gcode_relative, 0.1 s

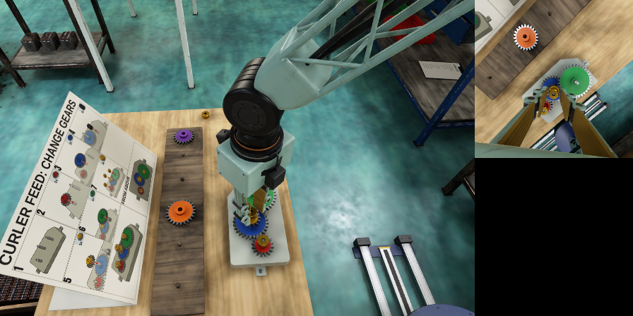R 757 -347 96, 0 0 -100, -77 -63 0, 37. Base. Camera 808 -12 719, -3 -62 -78, -100 6 -1

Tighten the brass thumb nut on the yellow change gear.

G91 G1 X0.0 Y0.0 Z0.0 A0.1 B0.0 C8.9 S36.7
